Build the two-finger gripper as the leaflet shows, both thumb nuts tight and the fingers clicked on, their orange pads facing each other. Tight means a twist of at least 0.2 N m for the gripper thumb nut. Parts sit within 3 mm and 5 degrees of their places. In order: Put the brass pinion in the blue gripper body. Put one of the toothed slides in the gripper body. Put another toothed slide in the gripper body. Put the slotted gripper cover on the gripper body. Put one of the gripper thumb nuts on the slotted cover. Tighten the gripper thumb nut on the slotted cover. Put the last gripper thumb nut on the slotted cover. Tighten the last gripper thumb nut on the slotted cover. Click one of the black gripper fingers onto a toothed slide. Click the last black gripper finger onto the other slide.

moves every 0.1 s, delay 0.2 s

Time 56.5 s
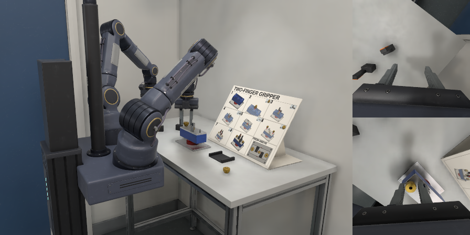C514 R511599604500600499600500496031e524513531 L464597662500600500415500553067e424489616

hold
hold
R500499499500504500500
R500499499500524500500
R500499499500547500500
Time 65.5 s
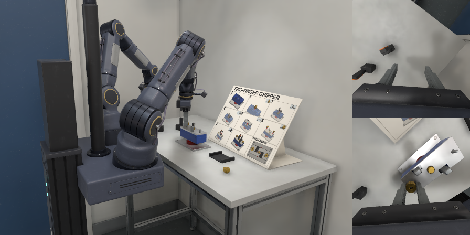C514 R512599604499600501469500405024e511504534 L464597662500600500415500553067e424489616

R502499496499562500500 L500499498
R501499495499562500500e477493507
R501499495499561500500
R501499495498562500500
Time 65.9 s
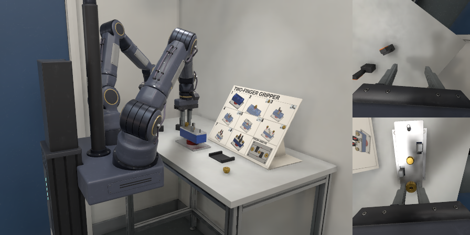C514 R513599604499600502407500463024e503501536 L464597662500600500415500553067e424489616

R500500495498561500500
R500499495499561500500
R500499495499563500500
R499500495499561501500
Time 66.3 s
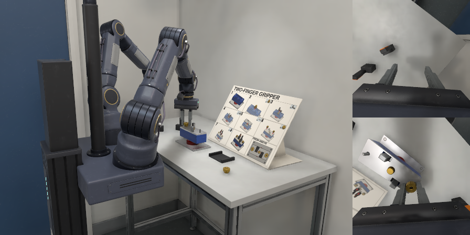C514 R513599603501600502413500549024e494499539 L464597662500600500415500553067e424489616

R499500495499562501500
R498500495499561501500
R498500495499562501500
R498500496499562500500
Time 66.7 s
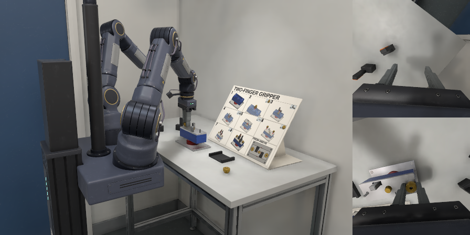C514 R512599603501600501482499598024e486499542 L464597662500600500415500553067e424489616

R498499496499562500500
R498500497500561500500
R498500497500562500500
R498500498500561501500e476510511
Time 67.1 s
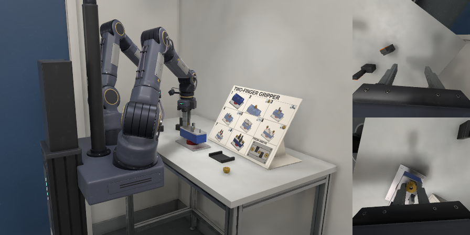C514 R511599603501600500564499577024e477501545 L464597662500600500415500553067e424489616

R499500498500561501500
R499500498500563500500
R500500498499557500500
R500500499500538500500
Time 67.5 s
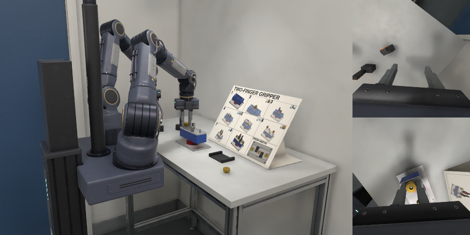C514 R511599604500600499600500500024e468505549 L464597662500600500415500553067e424489616

R500500499500515500500
hold
hold
R501500499500500500514
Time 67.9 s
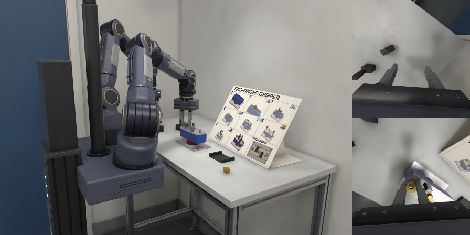C514 R511599604500600499594500467024e465506550 L464597662500600500415500553067e424489616

R501500499500500500508
hold
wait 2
R499499498
R499499498500495500500
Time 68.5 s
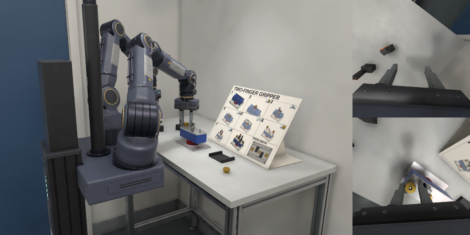C514 R512599604500600499594500467032e465507550 L464597662500600500415500553067e424489616

R499499498500475500500
R500499499500453500500
R500499499500441500500
R500499499500439500500
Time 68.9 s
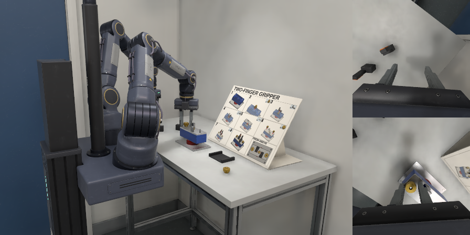C514 R511599604500600499600500500032e468505549 L464597662500600500415500553067e424489616

R499499499501438500500
R499499498500438500500
R500499498500438500500
R500499499500439500500
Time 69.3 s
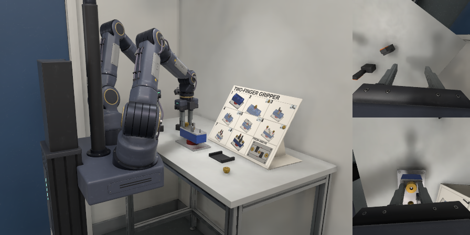C514 R511599603501600499564500577032e477501545 L464597662500600500415500553067e424489616

R500499499500439501500
R500499499500439500500
R500499499500439500500e518499495
R499499499500438500500
